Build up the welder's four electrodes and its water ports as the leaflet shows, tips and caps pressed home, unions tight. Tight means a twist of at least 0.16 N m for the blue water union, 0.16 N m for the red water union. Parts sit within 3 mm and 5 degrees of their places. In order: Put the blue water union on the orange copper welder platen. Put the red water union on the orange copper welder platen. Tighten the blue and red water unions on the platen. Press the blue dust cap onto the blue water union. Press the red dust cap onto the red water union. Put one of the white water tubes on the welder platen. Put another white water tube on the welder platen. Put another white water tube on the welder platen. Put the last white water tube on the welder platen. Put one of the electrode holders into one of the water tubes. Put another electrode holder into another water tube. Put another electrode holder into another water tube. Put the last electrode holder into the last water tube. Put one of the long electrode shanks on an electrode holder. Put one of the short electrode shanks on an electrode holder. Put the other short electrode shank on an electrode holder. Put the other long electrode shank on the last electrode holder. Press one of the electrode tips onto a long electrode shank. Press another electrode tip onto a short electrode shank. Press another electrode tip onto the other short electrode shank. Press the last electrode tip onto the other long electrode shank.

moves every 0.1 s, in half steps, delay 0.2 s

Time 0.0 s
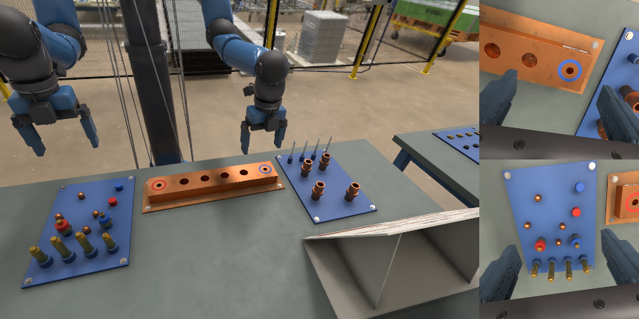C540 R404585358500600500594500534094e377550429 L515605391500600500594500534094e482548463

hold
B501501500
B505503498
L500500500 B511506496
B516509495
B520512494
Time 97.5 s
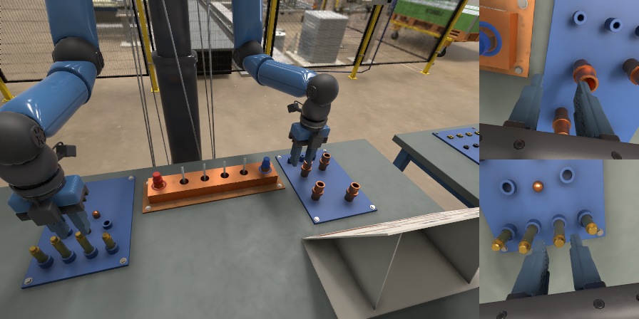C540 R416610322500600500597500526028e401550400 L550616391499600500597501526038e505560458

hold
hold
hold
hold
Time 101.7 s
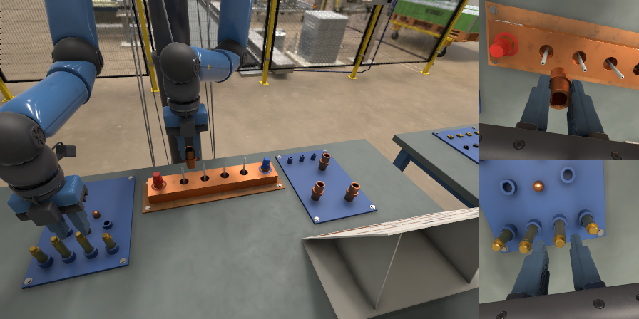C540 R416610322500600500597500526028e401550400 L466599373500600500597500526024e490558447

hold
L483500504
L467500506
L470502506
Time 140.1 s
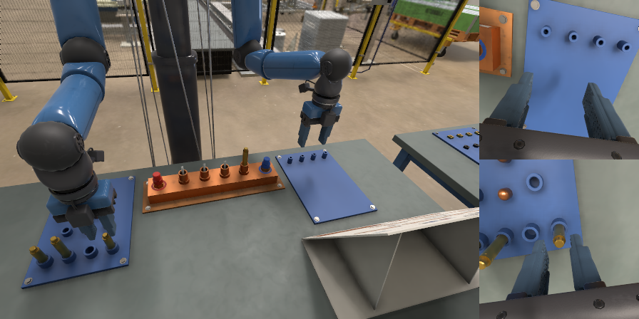C540 R427615325500600500597500526028e405550401 L554605399500600500597500526060e504560461

R500520500
R500538500
R501542502
R501534502
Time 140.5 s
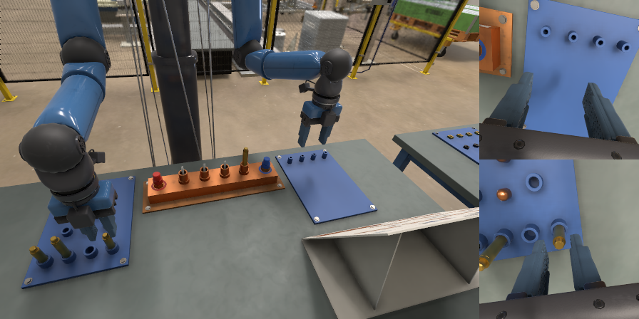C540 R427618325500600500597500526028e405550401 L554605399500600500597500526060e504560461

R500520500
hold
hold
R500498500500500500479
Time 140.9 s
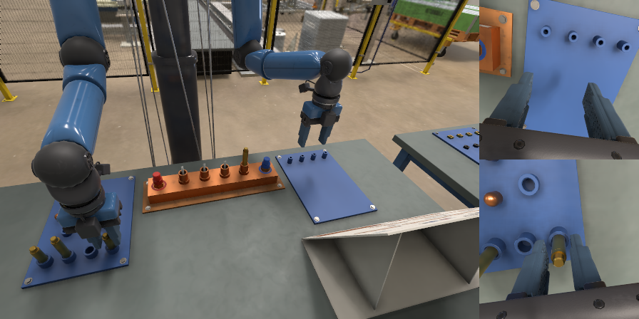C540 R427624325500600500597500526028e405550400 L554605399500600500597500526060e504560461

hold
hold
hold
hold
hold
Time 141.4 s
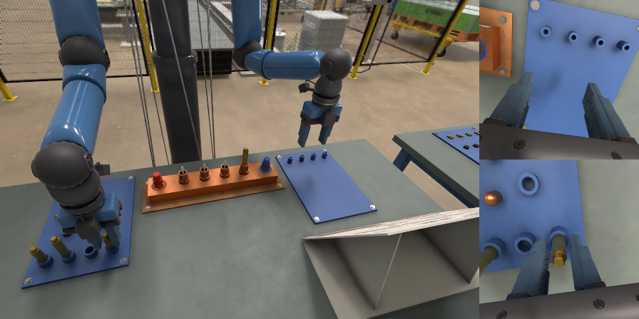C540 R427624324500600500597500526016e405550400 L554605399500600500597500526060e504560461

hold
hold
R500480503
R501460502
R507452507
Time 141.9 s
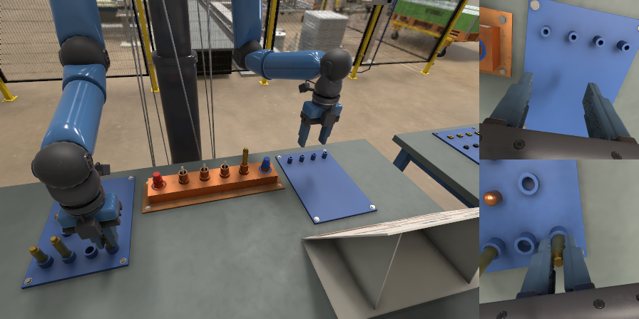C540 R427623325500600500597500526015e405550400 L554605399500600500597500526060e504560461

R519454516
R541464537
R559474556
R570480566
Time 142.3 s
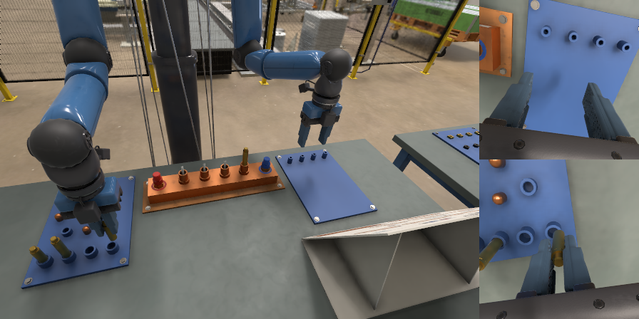C540 R432613329500600500597500526015e406552405 L554605399500600500597500526060e504560461

R575482569
R575484569
R574484568
R574484568
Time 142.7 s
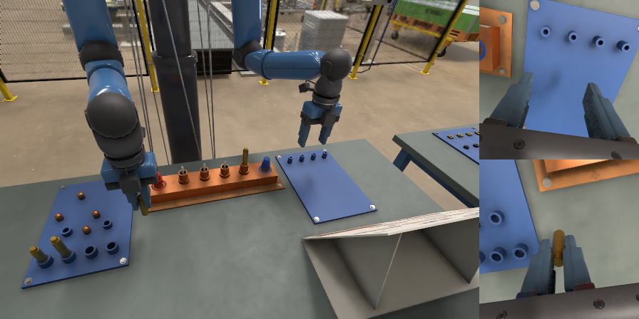C540 R448609344500600500597500526015e409555414 L554605399500600500597500526060e504560461

R574484568
R575484569
R577482568
R577482568
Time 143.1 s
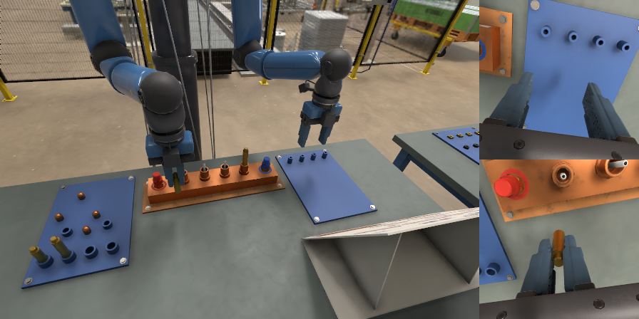C540 R465605359500600500597500526015e413556419 L554605399500600500597500526060e504560460

R574482568
R570484566
R566484559
R551488545
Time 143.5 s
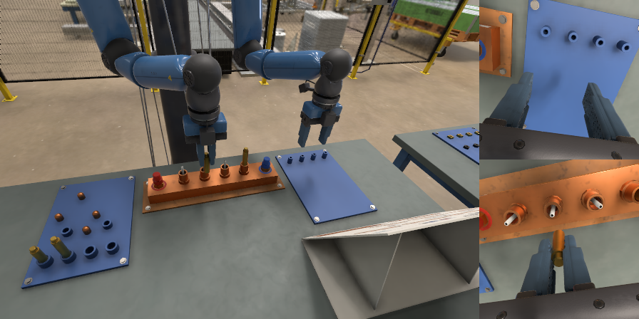C540 R481602374500600500597500526015e419555422 L554605399500600500597500526060e504560461

R532492529
R515496514
hold
hold
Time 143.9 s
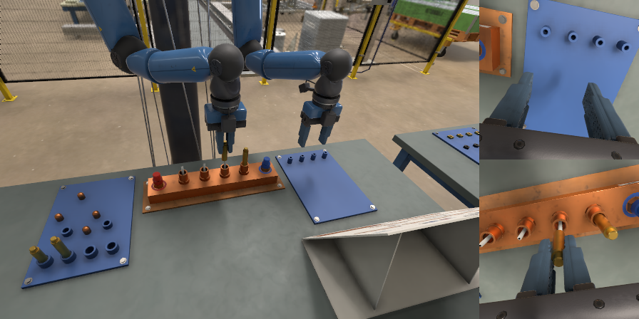C540 R489600381500600500597500526015e422554423 L554605399500600500597500526060e504560461

hold
R498504501
R500508500
R500514500
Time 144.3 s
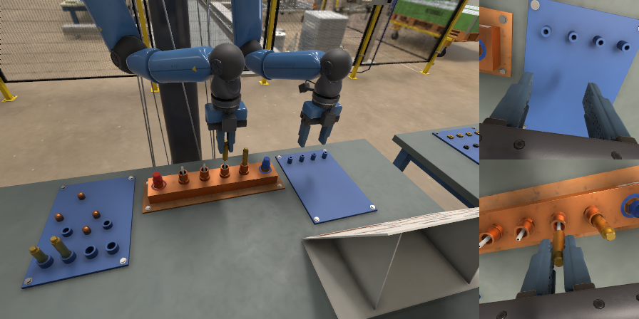C540 R489600381500600500597500526015e422554423 L554605399500600500597500526060e504560461

R500518500
R498524501
R498526501
R500522500
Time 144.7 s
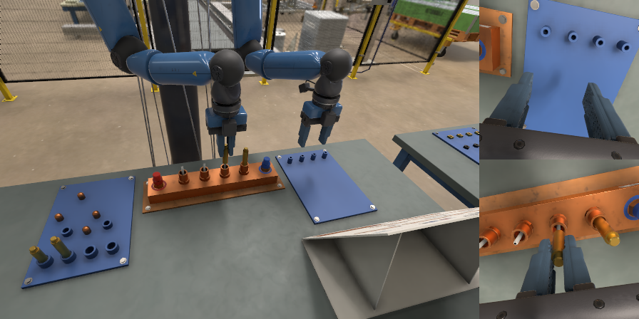C540 R489605381500600500597500526015e422554424 L554605399500600500597500526060e504560461

R500522500
R500528500
R498534501
R500522500
